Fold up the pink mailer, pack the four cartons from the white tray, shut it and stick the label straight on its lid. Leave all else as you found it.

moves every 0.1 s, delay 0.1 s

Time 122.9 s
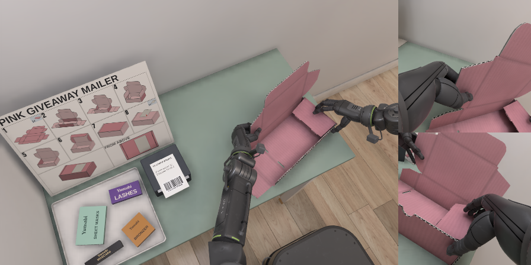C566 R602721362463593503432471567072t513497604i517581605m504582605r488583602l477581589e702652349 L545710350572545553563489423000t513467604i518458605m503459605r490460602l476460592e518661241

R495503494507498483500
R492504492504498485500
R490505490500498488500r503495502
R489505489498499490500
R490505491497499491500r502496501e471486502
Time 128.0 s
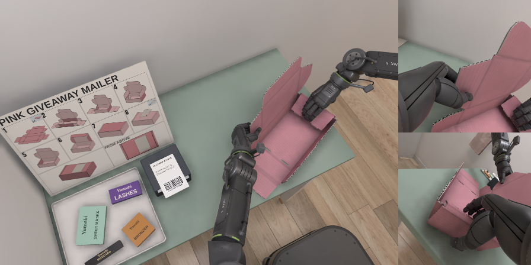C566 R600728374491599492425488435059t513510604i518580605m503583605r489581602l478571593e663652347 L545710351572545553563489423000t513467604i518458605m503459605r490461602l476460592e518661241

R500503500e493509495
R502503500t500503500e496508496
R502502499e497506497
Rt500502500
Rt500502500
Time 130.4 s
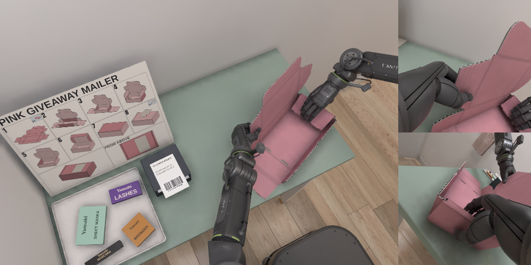C566 R600730374492599492426489433046t513523605i518581605m503583605r489581602l477575592e661655346 L545710351572545553563489423000t513467604i517458605m503459605r490461602l476460592e518661241

R505500492500507500500t500505499i500495501m500497501r500499500 L503499501503504503500
R506499491500508500500 L504499502504504504500
R505499491500508500500t501506499r500499500 L504499503504504504500
R505499491500508500500t501506498i500497500m500498500r500499500 L504500503504504503500
R504500490500508500500t501508497i499496500r500498500 L504500502504504503500t501465478m502510494r501505497
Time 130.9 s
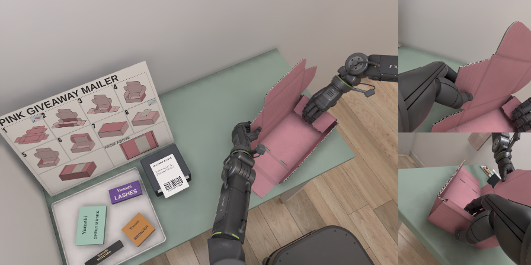C566 R601730372492599493420489441043t513524604i518578606m503581606r489581602l477574592e669651349 L545710351573545551560495420000t513467604i517457605m503459605r490461601l476460592e518661242

R505500490500509500500t501509497 L504500502504504503500
R505499490500509501500t501510497i500496500m500498500r500498500 L504500502504504503500
R504499491500508501500t501511497m500498500r500498500 L504500502504504503500m502511493r501504498
R504500491500508500500t501512497i500495501m500497500r500498500l500502499 L504501502504504503500
R503499491500508500500r500498500l500501500 L504501501504504503500m502510494
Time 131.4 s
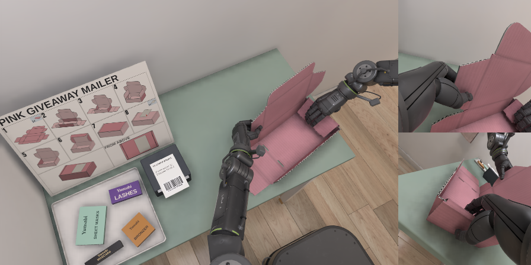C566 R603730368491599495413489452039t513526603i518576606m503579606r489578602l477574592e677647351 L546710352574545550555503416000t513467604i517457605m503459604r489462601l476460592e518660244

R502499492500506500500i499496500r500498500 L504501501504503502500m500508496
Rr500497500
Lm502511494
Rt501512497i500496500m500498500 Lm503512492
Rt501512496
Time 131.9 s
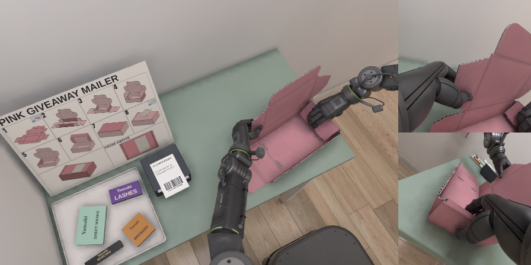C566 R604730365491599495410490458036t513527604i517574606m503577606r489576602l477575592e680645352 L546710353575545549551509415000t513467604i517457605m502459605r489462601l476460592e518661245

Rt501513496 Lt500466479m501509495
Rt502521492i500491500m500496500r500497500l500499500 L503501500t499468482i499521488m501507496r501503499
R500500500501499499500t502522491m500495499 Lt499470484i499520489m500506497
Rt502522490i500490499m500495499r500496500 Lt498472485i499519490m499504498
R500500500t502522490i500489499m500495499r500496500l499499500 Lt498472486
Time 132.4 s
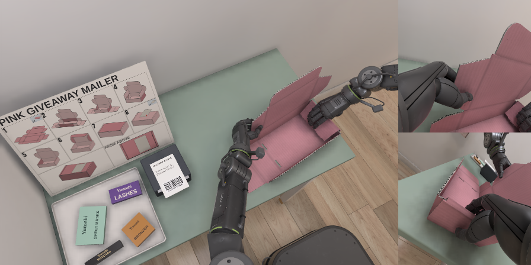C566 R604730366491599495410490458032t513529603i518572606m503575605r490575602l477574592e680645352 L546710353575545549551509415000t512468604i517457605m504459605r489462602l476460592e518661245

R500500500500499500500t502523490i499489499m500495500r500495500 L504501499t498473486i499518491m501506497
Rt502523490i499488499m500494500l500499500 L504501498
Rt502523490i500487499l500499500 L504502497t498474487
Rm500494499l500499500 L504502496i499518491m500505498
Rl500499500 L505502496m499504498
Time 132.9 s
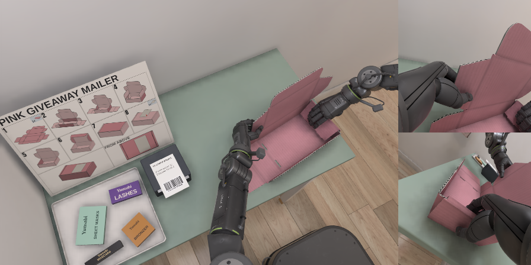C566 R604730366492600496410491457029t514531603i518571606m503574605r489574602l477572592e680645352 L547710352575545549551509415000t512468604i517457605m505459605r489461602l476460592e518661245

Rl500499500 L505502496i499517491
Rl500499500 Lm500505497
Rt501523490l500499500 Lt498475487m501507496
hold
Ri499488499 Lm500505497
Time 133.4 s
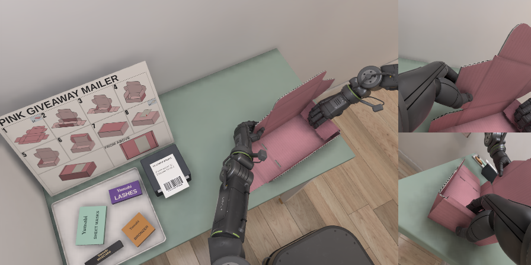C566 R604730366492600496410491457029t514531603i518571606m503573605r489574602l477571592e680645352 L547710351575545549551509415000t512468604i517458605m504459605r489461602l476460592e518661243

Lt498474487i499516492m500504498
Rt501524489i499487499
R499500500t503532482i500482498m500491499r501494500
R498501500500499500500t503533481i500481497
R498502500500498500500t503534480i500480496m500490498l500498500
R497502500500497500500r500494500
R498503500m500491499l500498500
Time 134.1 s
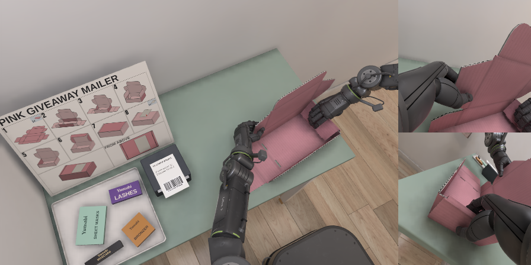C566 R604730366492600496411491456027t514531603i518569605m503572605r490572602l477570592e679645352 L548710351574545549551509415000t512468604i517458605m504458605r489461602l476460592e518661243

Ri499481497
Rl499500500
Rl500501500
hold
hold
Rr500494499l500498500
Lt499474487
hold
Rt502533480l500501500
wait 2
R498502500499500502500
R498501500497500504500t501533481m501491499r501494500l500499500
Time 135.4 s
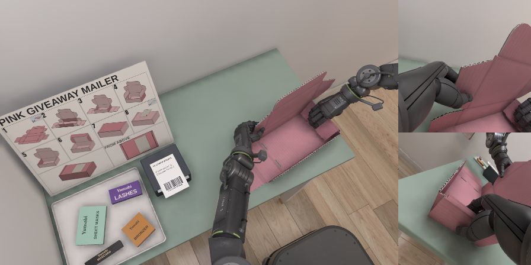C566 R604731366492600496412491454026t514531603i518569605m503571605r489572602l477570592e679646351 L548710351574545549551509415000t512468604i517458605m504458605r489461602l476460592e518661243

R499501499496499507500
R499501499496499508500
R500500499496499509500
R500500499495500509500
R500500500496500507500m500493499
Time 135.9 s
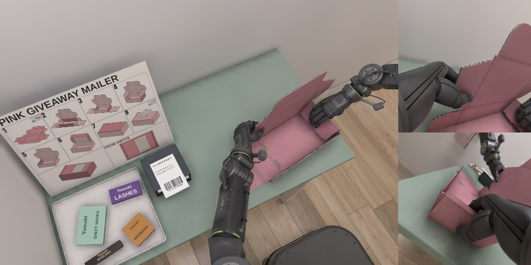C566 R604730366482598490414479454025t513532603i517568605m504570605r490570602l477569592e682650351 L547710351574545549551509415000t512468604i517458605m504458605r489461602l476460592e518661243

R499500499
Lt500474487
hold
hold
R498500499
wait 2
R499500499t502531482
R500500500500499500500r500495499
R501500501
R502500502501499500500m500493498
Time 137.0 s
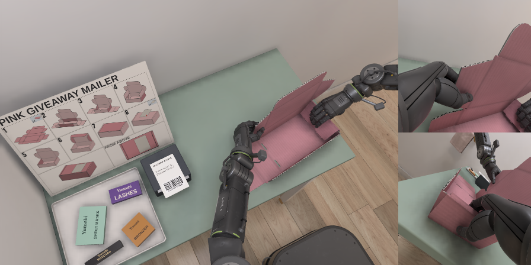C566 R605730366478597487415474455024t513533603i517568605m504570605r490570602l477569592e683653350 L547710351574545549551509415000t512468604i517458605m504458605r489461602l476460592e518661243

R503500502501499500500
R503500502t502530483
Rt502529483i500481496
R502500501
R502500500500500500500 L502502499
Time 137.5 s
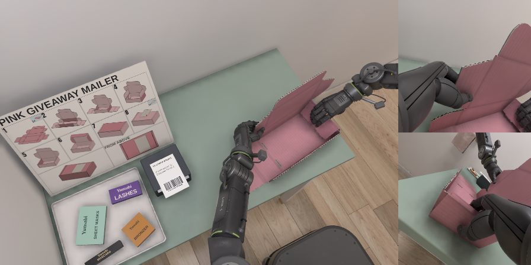C566 R605730367479597488415475453023t512534603i517569605m504571605r490571602l477570591e683653350 L548710351575545549551509415000t512468604i517458605m504458605r489461602l476460592e518661243

Rt503530483i500478495m500489498l501496501
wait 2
R502500499t501516493i500489499m500495499r500497500l500499500
R503500498500501499500t500500499i500501500m500501500r500501500l500501500
R505500498t500499500m500501500
R505501498t500499500i500501500m500501500r500501500l500502500
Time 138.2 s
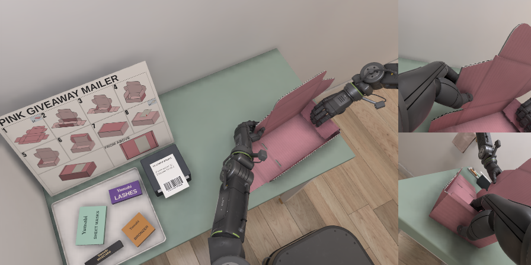C566 R605730367479597488415476453025t512533603i517571605m503572605r490572602l477570592e684652350 L548710351575545549551509415000t512468604i517458605m504458605r489461602l476460592e518662243

R505501498500501499500t500499500i500501500m500501500r500501500
R505500497501502499500t500498500i500501500m500501500r500502500
R505498494501507497500t500485501i500506500m500507500r500507500l500507498
R504496490502513496500t500473502i500513500m500514500r500514500l500511496
R503494487502517495500t500470501i501515498m501520497r500519498l500514494 Lt501474487r501505497
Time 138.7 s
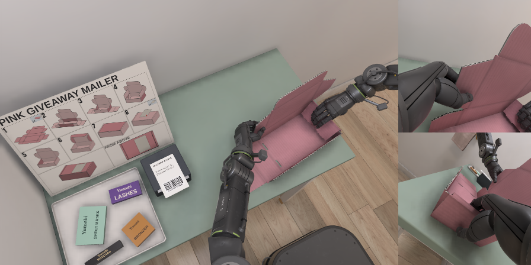C566 R607730366480598490413478456036t512528604i517576605m503578605r489578602l477575591e686651351 L548710351575545549551509415000t512468604i517458605m504458605r489461602l476460592e518662243

R501493486502518495500m501517497r500512498l500508496
R501493487501517495500t500489499i500501500m500508498r500503499l500502499
R501495488501516495500m500497501r500497501l500497502
R501495488501515496500m500492502r500495502
R501496488500515496500i500499500m500491502l500496502
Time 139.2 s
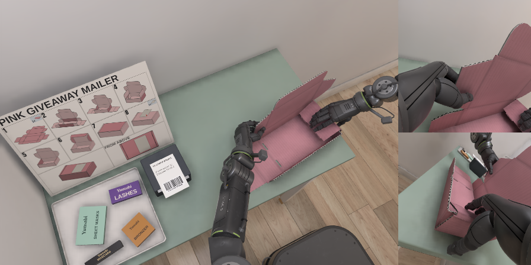C566 R608728361486599497403486480081t512498605i518589604m504597603r489594601l477586587e690640352 L548710351575545549551509415000t513468604i517458605m504458605r489461602l476460592e518662243

R501496488500515495500m500493501r500496501
R501496488500515495500i500498501m500495501r500496501
R499497489500516495500i500497501
R498497491500517496500i500496501r500497501
R497498492500518496500i500495500e481486498
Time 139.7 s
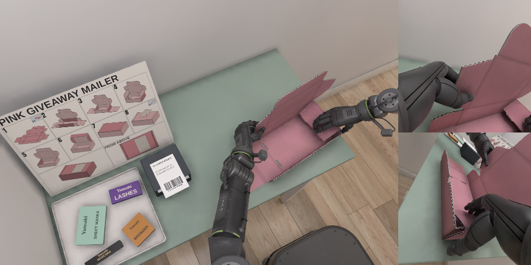C566 R608727356492600499400492503077t512497604i518586605m504587605r489590602l477582589e684629352 L548710351575545549551509415000t513468604i517458605m504458605r489461602l476460592e518662243

R497498492500518496500m500498500e484490498
R498499492499518496500m500497500e485493498
R497499493499518496500m500496500e484494498
R496499495499517497500e486498498
R495499496499516498500r500498500e493504500
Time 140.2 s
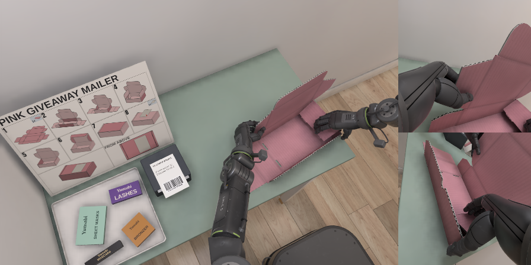C566 R607726353498600500405498531073t512497604i517581605m504583605r490589602l477582589e677624351 L548710351575545549551509415000t513468604i517458605m504458605r489461602l476460592e519662243

R496499498500516498500e498509501
R495499499500515499500e498511501
R495500499500515499500e499512501
R495500499499514499500e500513501
R497499499499510500500r499499501
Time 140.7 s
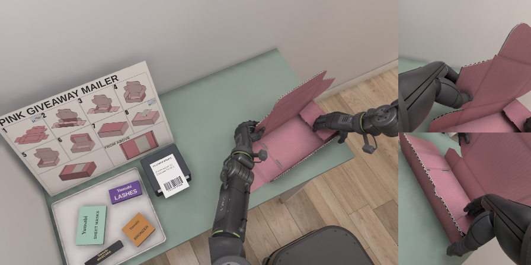C566 R604726352501600499415501553072t512497604i517581605m504582606r490588602l477582589e675627352 L548710351575545549551509415000t513468604i517457605m504458605r489461601l476460592e519662243

R499499500500505500500
hold
R501500500
Rr499500500
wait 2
R500500500r498500500
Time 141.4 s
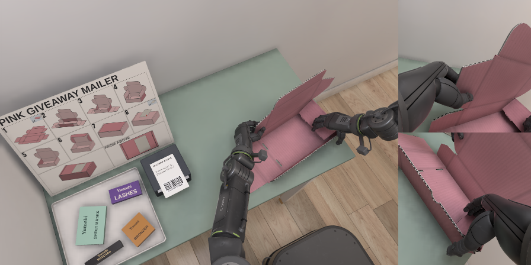C566 R603726352501600499420501560072t512497604i517581605m504582606r490589602l477582589e675630352 L548710351575545549551509415000t513468604i517457605m504458605r489461601l476460592e518662243

R500500501
hold
hold
hold
R500500502
R498500504500499500500e500504500
